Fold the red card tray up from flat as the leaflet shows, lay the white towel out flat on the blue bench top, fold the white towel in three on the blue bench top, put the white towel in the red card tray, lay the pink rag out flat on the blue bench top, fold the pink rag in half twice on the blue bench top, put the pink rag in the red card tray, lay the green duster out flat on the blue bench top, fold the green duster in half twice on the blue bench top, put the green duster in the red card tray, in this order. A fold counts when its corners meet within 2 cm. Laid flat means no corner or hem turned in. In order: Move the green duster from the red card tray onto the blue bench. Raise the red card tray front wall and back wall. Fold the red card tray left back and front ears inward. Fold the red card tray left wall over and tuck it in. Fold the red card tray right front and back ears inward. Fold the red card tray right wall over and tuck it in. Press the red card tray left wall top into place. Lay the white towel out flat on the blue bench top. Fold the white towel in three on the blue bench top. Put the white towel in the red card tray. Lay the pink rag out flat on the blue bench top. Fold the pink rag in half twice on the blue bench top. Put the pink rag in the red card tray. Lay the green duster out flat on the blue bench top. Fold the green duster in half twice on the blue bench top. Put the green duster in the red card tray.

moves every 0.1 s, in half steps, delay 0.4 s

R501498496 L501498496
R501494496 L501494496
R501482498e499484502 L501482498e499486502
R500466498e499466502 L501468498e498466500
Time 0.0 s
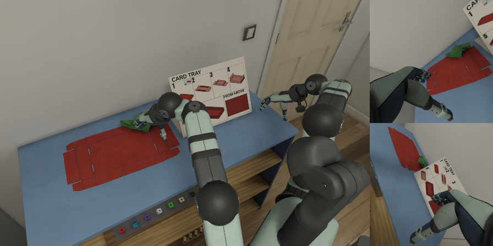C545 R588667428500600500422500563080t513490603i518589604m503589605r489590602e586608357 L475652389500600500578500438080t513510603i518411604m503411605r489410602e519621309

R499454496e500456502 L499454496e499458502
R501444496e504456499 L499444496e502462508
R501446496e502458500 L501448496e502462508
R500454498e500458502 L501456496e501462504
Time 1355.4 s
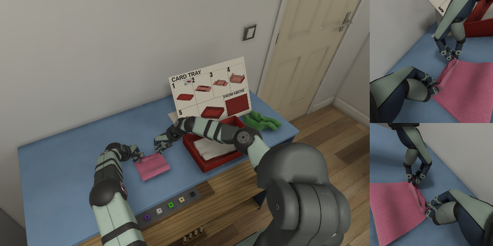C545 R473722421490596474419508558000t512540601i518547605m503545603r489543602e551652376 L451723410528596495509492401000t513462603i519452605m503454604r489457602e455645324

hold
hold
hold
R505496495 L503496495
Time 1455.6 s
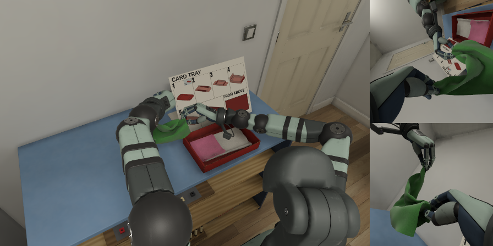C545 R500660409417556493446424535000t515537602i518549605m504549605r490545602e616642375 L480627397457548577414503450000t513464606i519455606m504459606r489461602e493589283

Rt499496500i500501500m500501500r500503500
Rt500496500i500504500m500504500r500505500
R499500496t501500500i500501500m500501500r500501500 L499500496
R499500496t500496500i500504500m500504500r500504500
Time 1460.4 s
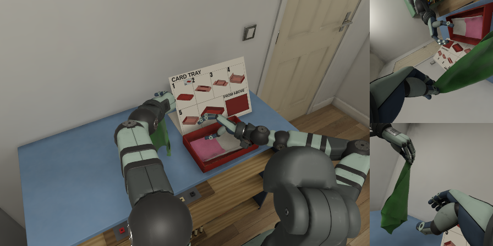C545 R518667406413549494459435564048t512509604i518570605m503570605r490570602e634651365 L480627397458543580411499454000t513464605i519455606m504459606r489461602e494589283

hold
hold
hold
hold
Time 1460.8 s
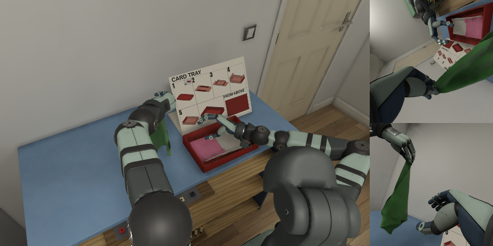C545 R518667406413549494459435564048t512509604i518570605m503570605r490570602e634651365 L480627397458543580411499454000t513464605i519455606m504459606r489461602e494589283

hold
hold
hold
hold
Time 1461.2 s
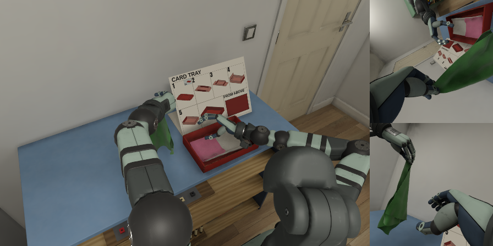C545 R518667406413549494459435564048t512509604i518570605m503570605r490570602e634651365 L480627397458543580411499454000t513464605i519455606m504459606r489461602e494589283

hold
hold
hold
hold
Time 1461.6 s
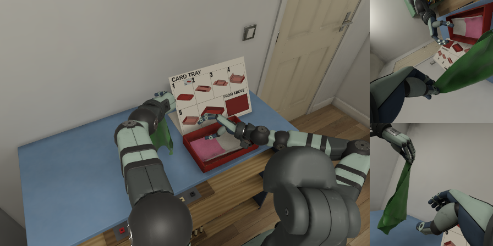C545 R518667406413549494459435564048t512509604i518570605m503570605r490570602e634651365 L480627397458543580411499454000t513464605i519455606m504459606r489461602e494589283

hold
hold
hold
hold
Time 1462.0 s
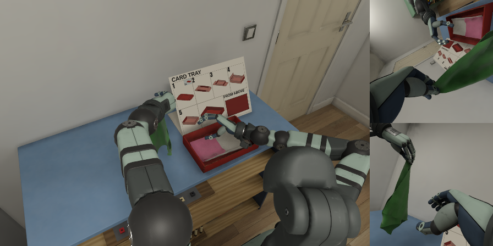C545 R518667406413549494459435564048t512509604i518570605m503570605r490570602e634651365 L480627397458543580411499454000t513464605i519455606m504459606r489461602e494589283

hold
hold
hold
hold
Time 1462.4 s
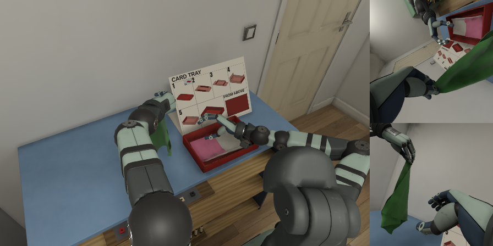C545 R518667406413549494459435564048t512509604i518570605m503570605r490570602e634651365 L480627397458543580411499454000t513464605i519455606m504459606r489461602e494589283

hold
hold
hold
hold
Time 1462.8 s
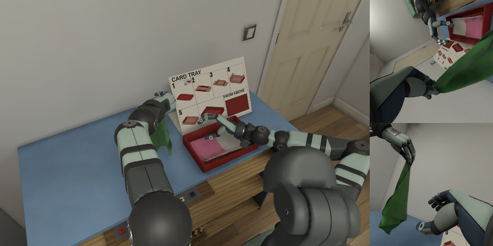C545 R518667406413549494459435564048t512509604i518570605m503570605r490570602e634651365 L480627397458543580411499454000t513464605i519455606m504459606r489461602e494589283

hold
hold
R496502499493506504500m500499500 L500500506500492500500e504502507
R492508502484514508500t500501500i500499500r500499500 L502502516500484500500
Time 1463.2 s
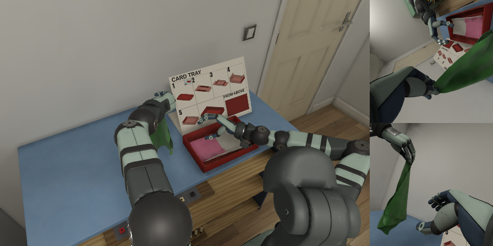C545 R518667406413549494459435564048t512509604i518570605m503570605r490570602e634651365 L480627397458543580411499454000t513464605i519455606m504459606r489461602e494589283

R491512504482516509500 L503504520500482500500e516506515
R491512504482516511500 L503504520502482500500
R491512504482516511500 L501502518502482500500e515508517
R492512502484516508500r500499500 L502500518500482502500
R492512502484516508500t500501500m500499500 L504500517500482502500e515510519
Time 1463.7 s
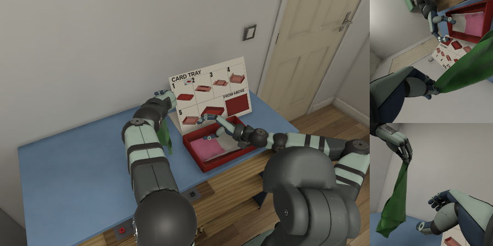C545 R517669407411544496467440573047t512509604i518569605m503569605r490570602e633652366 L480628400451543575416499446000t513464605i519455606m504459606r489461602e496589285

R493512504482514511500i500499500 L506500517500482500500
R491510504482514511500t500505500i500497500 L504498517500482500500e512512522
R490508502484514510500t500501500i500499500 L504500516502484500500
R492506500491510506500 L500500508502490500500e483504513
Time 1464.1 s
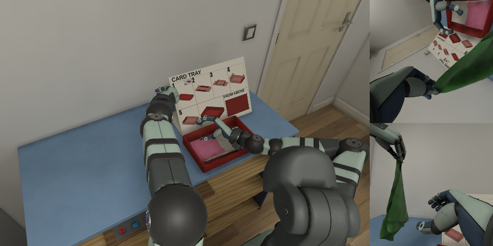C545 R515671408407538502481449584046t512510604i518569605m503569605r490569602e630652369 L481628405440542568424499435000t513464605i519455606m504459606r489461602e500591288

Le450498506
Le439498503
L499498494e440504507
Le441508511
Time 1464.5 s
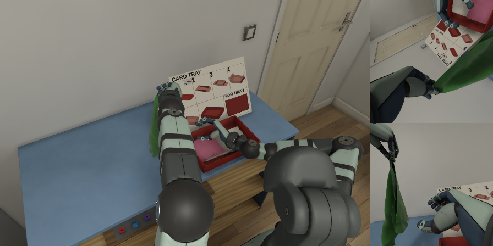C545 R514673410405531507493458590043t513512604i518567605m503568605r490569602e627653371 L481629409433543561432499427000t513464605i519455606m504459606r489461602e500593292

Le442512515
Le442516517
Le445520518
Le450524521
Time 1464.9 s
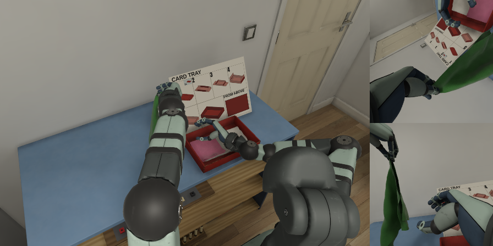C545 R513673410405531507493458590044t512511604i518567605m503568605r490569602e627653371 L481628408433542561432499427000t513464605i519455606m504459606r489461602e487593292

R499498496498502500500m500499500r500499500 L500498498500498500500e459526525
R498504499493506504500 L500498506500492500500
R494508501485512508500 L501500514500486500500
R493510504482516509500i500499500m500499500 L505500519500482500500
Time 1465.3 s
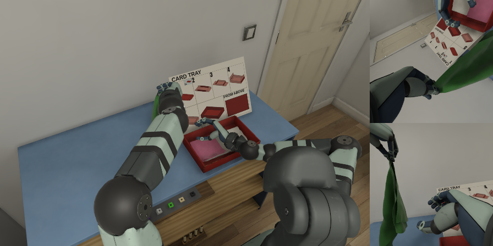C545 R514673410405531507493458590044t512511604i518567605m503568605r490569602e627653371 L481628409433542561432499427000t513464605i519455606m504459606r489461602e475597295

R491510506482516511500i500499500r500499500 L505502521500482500500
R489512507484516510500t500501500 L501502520500482500500
R489512505482516511500m500499500r500499500 L499500519500482500500
R490512502482516511500 L499500519502482501500
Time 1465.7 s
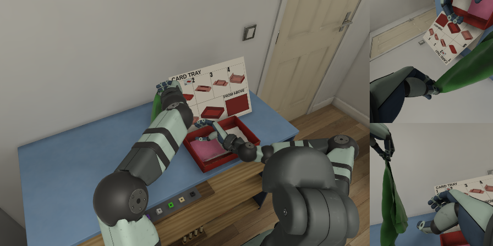C545 R513675411405528512502467594043t512511604i518567605m503568605r490568602e624653373 L481629412428543555439499421000t513463605i519455606m504459606r489461602e478599301

R490512500484516508500t500501500i500499500m500499500r500499500 L502502516502484501500
R490510500484514508500 L502502508500490500500
R490510502482516511500t500501500i500499500m500499500r500499500
R490510502482516511500
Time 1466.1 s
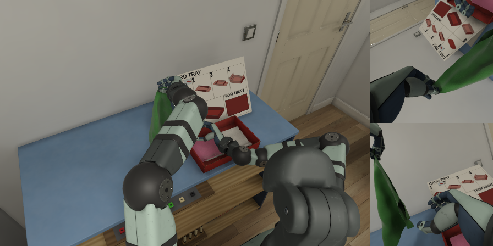C545 R511678413405522520516480597042t513512604i518567605m503567605r490567602e619654376 L481629417421543545450499413000t513463605i519455606m504459606r489461602e488604308

R490510500484514508500
R496504499491508504500
L501498498
R501500498
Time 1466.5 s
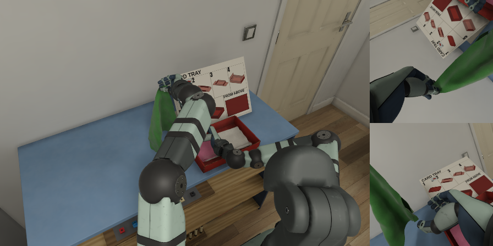C545 R509681414406518528528495596040t513513604i518566605m503566605r490566602e613654379 L482630418419543541454499411000t513463605i519455606m504459606r489461602e491606310

hold
hold
hold
R499498496
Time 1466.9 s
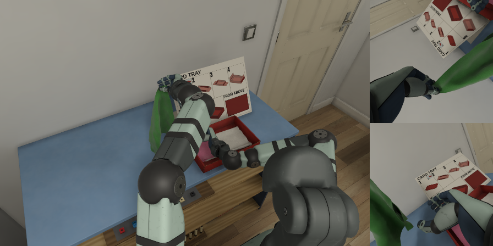C545 R508681415407518531532500595040t513513604i518566605m503565605r490566602e612654379 L482629418419543541454499411000t513463605i519455606m504459606r489461602e491606310

hold
R499498496500502502500 L499498494
R499498496
hold
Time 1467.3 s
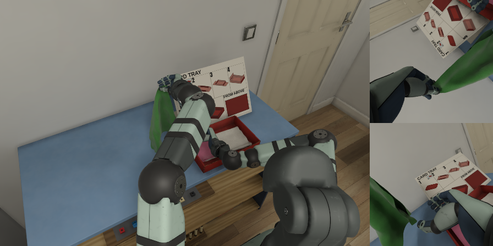C545 R508681415407518531531500595040t513513604i518566605m503565605r490566602e612654379 L482630418419543541454499411000t513463605i519455606m504459606r489461602e491606310

hold
L499498496
hold
hold
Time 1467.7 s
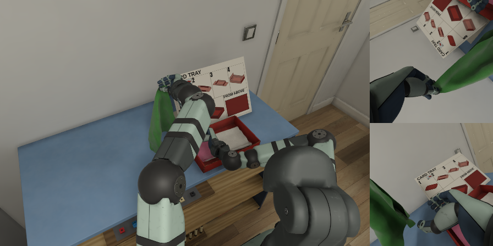C545 R508681415407517532532500595040t513513604i518566605m503565605r490566602e612655379 L481629418419543541454499411000t513463605i519455606m504459606r489461602e491606310

hold
hold
hold
hold
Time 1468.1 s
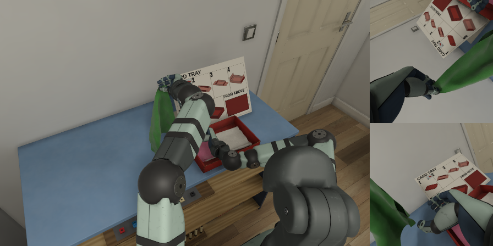C545 R508681415407517532532500595040t513513604i518566605m503565605r490566602e612655379 L481629418419543541454499411000t513463605i519455606m504459606r489461602e491606310

hold
hold
hold
hold
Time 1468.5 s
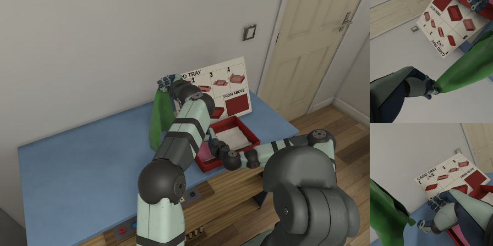C545 R508681415407517532532500595040t513513604i518566605m503565605r490566602e612655379 L481629418419543541454499411000t513463605i519455606m504459606r489461602e491606310

hold
hold
hold
hold
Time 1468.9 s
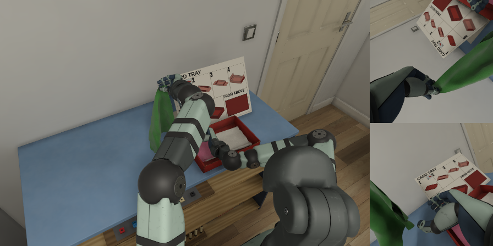C545 R508681415407517532532500595040t513513604i518566605m503565605r490566602e612655379 L481629418419543541454499411000t513463605i519455606m504459606r489461602e491606310

hold
hold
hold
hold
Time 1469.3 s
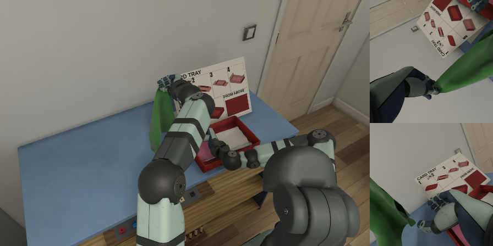C545 R508681415407517532532500595040t513513604i518566605m503565605r490566602e612655379 L481629418419543541454499411000t513463605i519455606m504459606r489461602e491606310

hold
hold
hold
hold
